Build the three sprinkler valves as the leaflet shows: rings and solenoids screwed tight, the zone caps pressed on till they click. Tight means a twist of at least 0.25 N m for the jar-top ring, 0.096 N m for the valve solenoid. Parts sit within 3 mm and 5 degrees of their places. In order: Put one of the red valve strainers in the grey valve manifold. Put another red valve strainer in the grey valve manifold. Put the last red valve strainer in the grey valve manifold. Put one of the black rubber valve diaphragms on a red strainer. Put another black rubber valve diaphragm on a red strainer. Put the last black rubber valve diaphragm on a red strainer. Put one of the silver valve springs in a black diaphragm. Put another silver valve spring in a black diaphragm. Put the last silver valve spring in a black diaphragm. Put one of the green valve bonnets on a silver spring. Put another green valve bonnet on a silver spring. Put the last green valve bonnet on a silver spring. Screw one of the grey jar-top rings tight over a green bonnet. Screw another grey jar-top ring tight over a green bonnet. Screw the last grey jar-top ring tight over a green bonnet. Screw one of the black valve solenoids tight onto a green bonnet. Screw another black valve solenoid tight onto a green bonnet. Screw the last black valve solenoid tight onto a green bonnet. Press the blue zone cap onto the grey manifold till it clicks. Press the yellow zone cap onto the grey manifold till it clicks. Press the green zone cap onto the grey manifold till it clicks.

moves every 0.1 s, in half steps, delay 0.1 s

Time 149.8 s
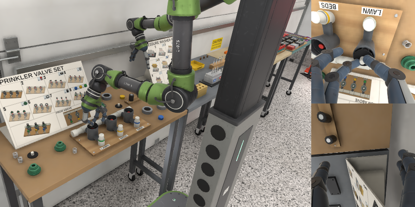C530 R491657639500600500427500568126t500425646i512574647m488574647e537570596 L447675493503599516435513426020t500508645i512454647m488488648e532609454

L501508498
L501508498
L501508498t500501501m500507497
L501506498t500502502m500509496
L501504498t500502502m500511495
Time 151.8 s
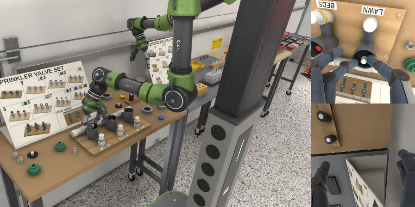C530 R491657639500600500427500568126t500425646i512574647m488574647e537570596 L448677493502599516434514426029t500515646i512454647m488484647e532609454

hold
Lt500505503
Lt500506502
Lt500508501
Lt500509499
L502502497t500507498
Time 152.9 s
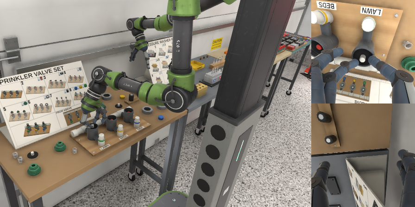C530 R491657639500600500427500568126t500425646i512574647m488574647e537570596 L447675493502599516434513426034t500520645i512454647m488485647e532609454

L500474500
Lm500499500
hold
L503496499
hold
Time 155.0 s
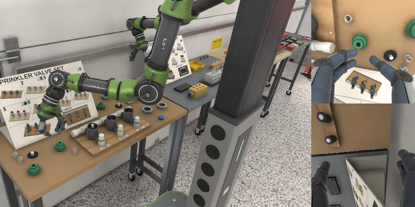C530 R491657639500600500427500568126t500425646i512574647m488574647e537571596 L407676469502599510434509425023t500520646i512481646m488481647e503609464

L426522448
L435524453
L444526461
L460532473
L476534482
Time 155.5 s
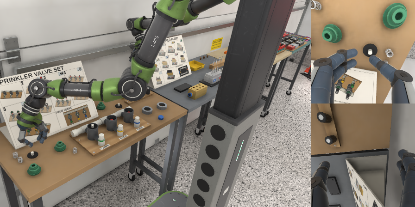C530 R491657639500600500427500568126t500425646i512574647m488574647e537571596 L395681460502599510434509425023t500520646i512481646m488481647e491606463

L489534491
L498528496
hold
L504508500
hold
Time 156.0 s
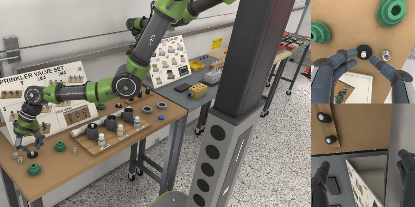C530 R491657639500600500427500568126t500425646i512574647m488574647e537571595 L392687459502599510434509425023t500520646i512481646m488481647e486605463

hold
hold
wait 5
L502504501
L502512501
L502518501
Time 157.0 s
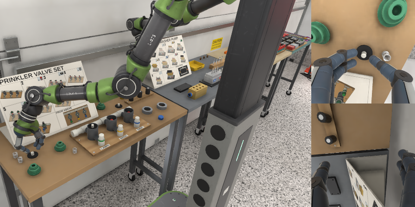C530 R491657639500600500427500568126t500425646i512574647m488574647e537571596 L392688459502599510434509425023t500520646i512481646m488481647e486605463

L502520501
L502520501
L502516501
L503512499
L503508499
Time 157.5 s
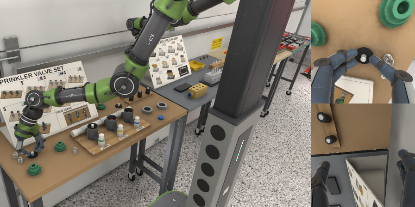C530 R491657639500600500427500568126t500425646i512574647m488574647e537571596 L392692459502599510434509425023t500520646i512481646m488481647e484604463

hold
L503502499
hold
hold
hold
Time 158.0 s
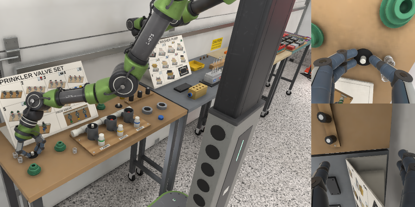C530 R491657639500600500427500568126t500425646i512574647m488574647e537571596 L392694459502599510434509425023t500520646i512481646m488481647e483604463

Lt500489500i500489501m500507501
Li500487502
Li500488501m500508500
Li500488500m500507499
Lt500497499i500489499m500508498
Lt500496498i500489499m500510497
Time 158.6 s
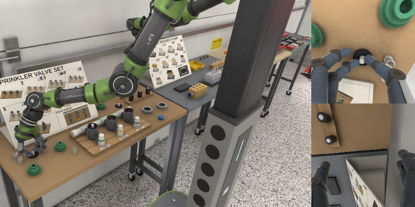C530 R491657639500600500427500568126t500425646i512574647m488574647e537571596 L392694459502599510434509425017t500511646i512467648m488487648e483604463

Lt500494498i500491499
Lt500493497
Lt500492497
Lt500491496
hold
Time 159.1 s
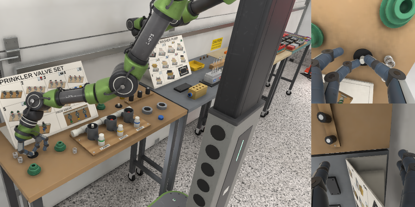C530 R491657639500600500427500568126t500425646i512574647m488574647e537571596 L392694459502599510434509425021t500510646i512455647m488489648e483604463

hold
L503494499
L503492499
L503486499
L503482499
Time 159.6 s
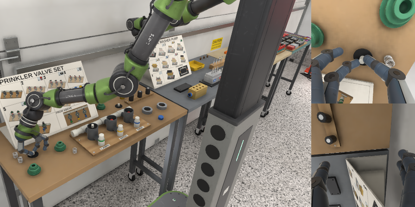C530 R491657639500600500427500568126t500425646i512574647m488574647e537571596 L392693459502599510434509425020t500509645i512455647m488488648e483604463

L503478502
L503478502
hold
hold
hold
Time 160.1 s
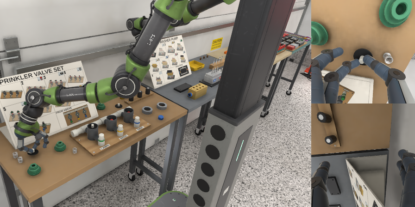C530 R491657639500600500427500568126t500425646i512574647m488574647e537571596 L392690459502599510434509425020t500508645i512455647m488487648e485604463

hold
L508486502
L512472507
L519454511
L526440515
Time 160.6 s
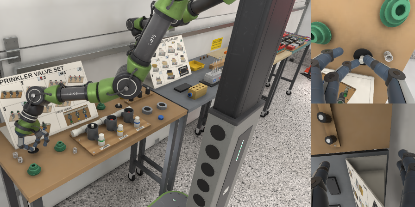C530 R491657639500600500427500568126t500425646i512574647m488574647e537571596 L393687460502599510434509425020t500508645i512455647m488487648e486605463

L535432523
L547434531
L556446544503500499500
L566462554
L572472560505500499500
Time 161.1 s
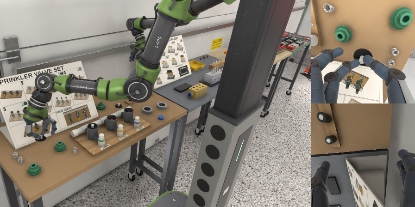C530 R491657639500600500427500568126t500425646i512574647m488574647e537571596 L401675466501599510434509425020t500508645i512455647m488487648e497608464

L576476560
L576476560
L576478560505500499500
L576480560
L577482558
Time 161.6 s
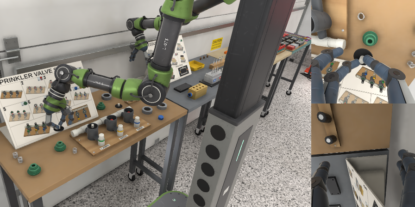C530 R491657639500600500427500568126t500425646i512574647m488574647e537571596 L416670479502599513434511425020t500508645i512455647m488487648e510610464

L577482558504500500500
L577480558
L578484557
L582492554
L584498551
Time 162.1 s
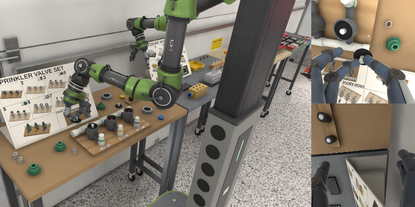C530 R491657639500600500427500568126t500425646i512574647m488574647e537570596 L433667492501599515435512425020t500508645i512455647m488487648e523610460

L583500548
L584502546501500498500
L586504547
L583506552
L580508553
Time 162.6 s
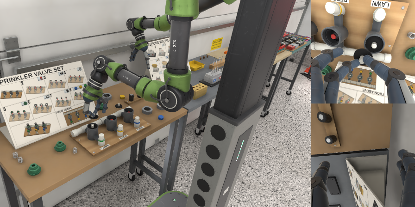C530 R491657639500600500427500568126t500425646i512574647m488574647e537570596 L449667501501599515435512425020t500508645i512455647m488487648e529610455

L571508550
L562508545
L552510539
L545512530
L534514522
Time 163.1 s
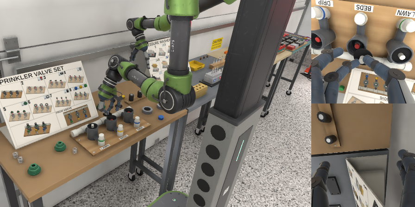C530 R491657639500600500427500568126t500425646i512574647m488574647e537570596 L463670512501599515435512425020t500508645i512455647m488487648e529609450

L524514514
L514510508
hold
hold
hold
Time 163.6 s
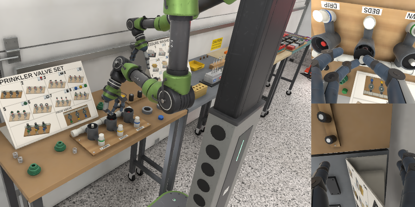C530 R491657639500600500427500568126t500425646i512574647m488574647e537570596 L466672514502599515435513425020t500508645i512455647m488487648e528609449

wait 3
L501500498
hold
hold
L499504497
L499510497
L500514496
L500514496
L502514497
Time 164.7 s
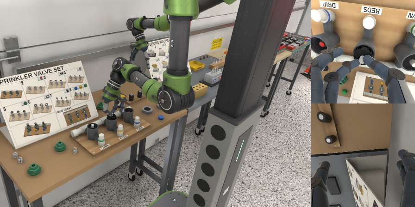C530 R491657639500600500427500568126t500425646i512574647m488574647e537570596 L465673514502599515435513425020t500508645i512455647m488487648e528609449

L502514497
L501512498
L501510498
L500510500
L500510500
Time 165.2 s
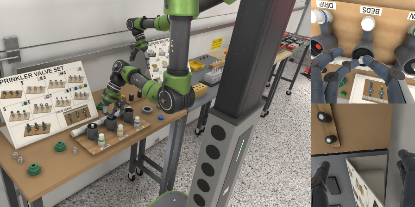C530 R491657639500600500427500568126t500425646i512574647m488574647e537570596 L466676513502599515435513425020t500507644i512455647m488487648e528609449

hold
Lt500504502
Lt500506503
Lt500508504
Lt500508504
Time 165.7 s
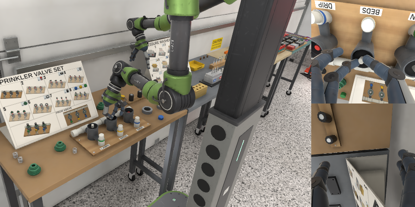C530 R491657639500600500427500568126t500425646i512574647m488574647e537570596 L466677513502599515435513425020t500508645i512455647m488487648e528609449

Lt500509504
hold
L497504498
L498504496
L500504496
hold
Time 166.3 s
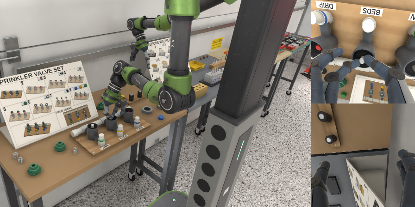C530 R491657639500600500427500568126t500425646i512574647m488574647e537570596 L466676513502599515435513425021t500510646i512455647m488488648e528609449

L500504496
hold
hold
L499504497498500496500t500496497
L498504499495500493500t500493496
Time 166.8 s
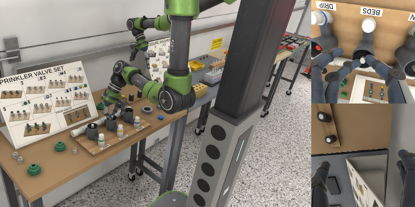C530 R491657639500600500427500568126t500425646i512574647m488574647e537570596 L466676513502599515435513425023t500512647i512455647m488490648e529609449

L498504499492500491500t500491494
L497502501489500487500t500490494
L497500501487500486500t500489495
L499498502486500485500t500490497
L498498503486500485500
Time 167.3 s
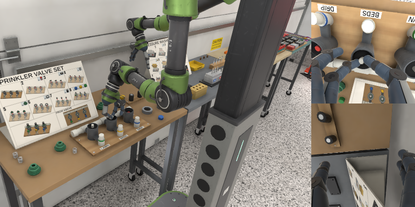C530 R491657639500600500427500568126t500425646i512574647m488574647e537570596 L466677513509599510435513425021t500509644i512455647m488488648e526610453

L498498503487500486500
L498500503488500489500
L501500503490500490500t500501501
hold
hold
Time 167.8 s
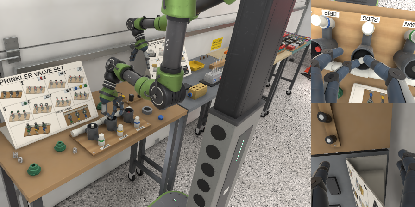C530 R491657639500600500426500568126t500425646i512574647m488574647e537570596 L466676513518598501437512424021t500509645i512455647m488488648e521610459

L500502500
Lt500498499
Lt500496499
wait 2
L501500498
L501498498
hold
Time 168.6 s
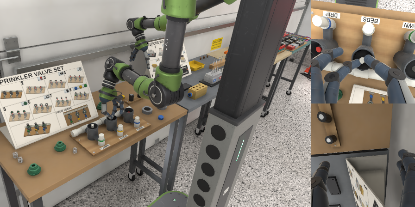C530 R491657639500600500427500568126t500425646i512574647m488574647e537570596 L466676514519598500437512424022t500510646i512455647m488489648e520610460

L502498497
hold
L503498495t500498498
Lt500496497
Lt500495497
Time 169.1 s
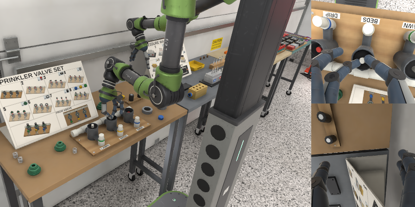C530 R491657639500600500427500568126t500425646i512574647m488574647e537570596 L466676513519598500437512424022t500511646i512455647m488489648e520610460

Lt500493497
Lt500491497
Lt500490497
hold
L504498498
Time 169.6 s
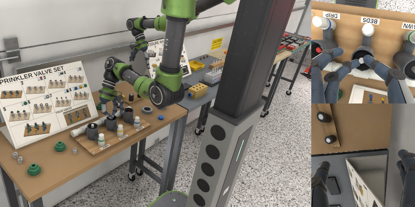C530 R491657639500600500427500568126t500425646i512574647m488574647e537571596 L466676513519598500437512424020t500509645i512455647m488488648e521610459

L506500497t500501500
Lt500502500
L505500496t500502500
hold
Lt500497499
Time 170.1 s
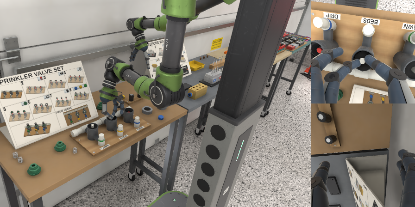C530 R491657639500600500427500568126t500425646i512574647m488574647e537570596 L466676513519598500437512424023t500512646i512455647m488489648e521610459

Lt500494498
hold
Lt500507500m500492500
Lt500511500m500494499
Lm500494499
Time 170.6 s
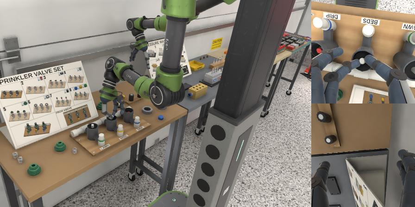C530 R491657639500600500427500568126t500425646i512574647m488574647e537571596 L466676513519598500437512424026t500514646i512455647m488487647e521610459

Lm500495500
Lt500503502m500499501
Lt500500503m500501501
Lt500496503m500503501
Lt500494502m500502500
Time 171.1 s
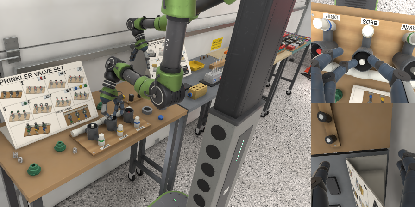C530 R491657639500600500427500568126t500425646i512574647m488574647e537570596 L466675513519598499437512423032t500517646i512455647m488483648e521610459

Lt500494501
Lt500497500
Lt500502499
Lt500507498
Lt500506498
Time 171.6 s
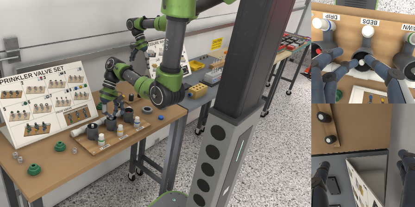C530 R491657639500600500427500568126t500425646i512574647m488574647e537570596 L466676513519598500437512424025t500511647i512455647m488484648e521610459

Lt500508498
Lt500508499
L501496498t500506501
L501492498t500502503
L500484500t500499503
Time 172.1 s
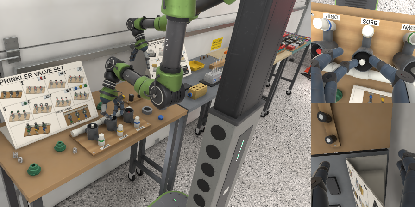C530 R491657639500600500427500568126t500425646i512574647m488574647e537570596 L466676513519598500437512424033t500520645i512455647m488484648e521610459

L500478500
L497472501t500499501
L496474502
L497480501m500500499
hold
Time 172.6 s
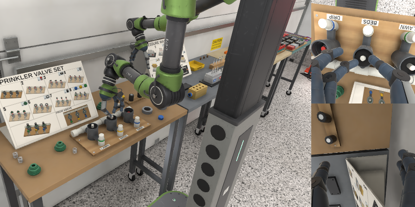C530 R491657639500600500427500568126t500425646i512574647m488574647e537570596 L466671513519598500437512423033t500519647i512455647m488484647e521610459

hold
hold
hold
Lt500510498
Lt500509498
Lt500510498
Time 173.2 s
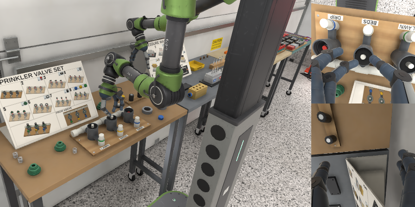C530 R491657639500600500427500568126t500425646i512574647m488574647e537570596 L466670513519598500437512424037t500524647i512455647m488484647e521610459

hold
Lt500503500
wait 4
L494500499
L486504496
L476508493
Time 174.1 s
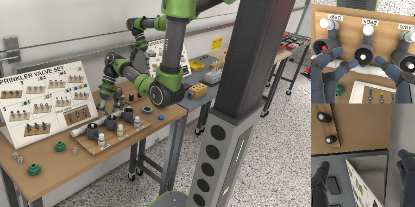C530 R491657639500600500427500568126t500425646i512574647m488574647e537570596 L465671513519598500437512424044t500531646i512455647m488484647e520610460

L471512490
L476516493
L486516496
L494516499
L498514499
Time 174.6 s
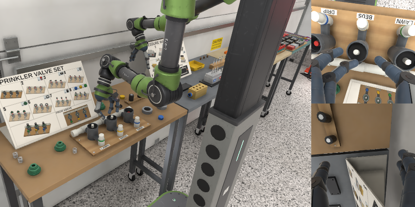C530 R491657639500600500427500568126t500425646i512574647m488574647e537570596 L461673512520598500437512424044t500531646i512455647m488484647e519610462

L501512498
L500508500
L500506500
L503504499
L503504499m500499500
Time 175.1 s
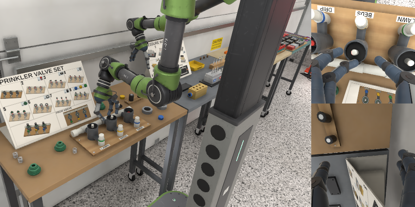C530 R491657639500600500427500568126t500425646i512574647m488574647e537570596 L460676512519598500437512424044t500531646i512455647m488484646e519610462

Lm500498501
Lm500497501
Lm500496502
Lm500495502
Lm500494503
hold
L502504497
L502506497
L502508497m500494503
Lm500494502
hold
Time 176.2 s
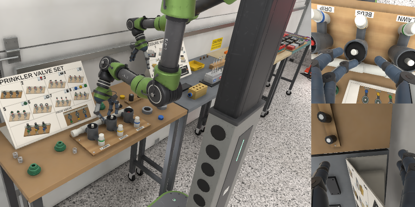C530 R491657639500600500427500568126t500425646i512574647m488574647e537570596 L460676512519598500437513424045t500531646i512455647m488484647e519610462

hold
L504500498
L504490498
L504482498
L505476499499500502500
L513478501500500504500
L522486501499502509500
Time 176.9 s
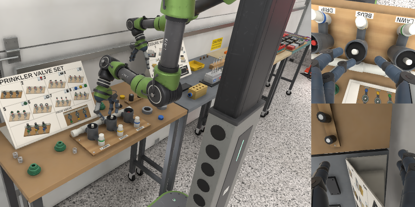C530 R491657639500600500427500568126t500425646i512574647m488574647e537570596 L460674512519598500437512423047t500531646i512455647m488478649e519611461

L529492503500502512500m500499500
L530496501500502512500
L527496502501502510500
L522498501500500507500
L514498499501500505500
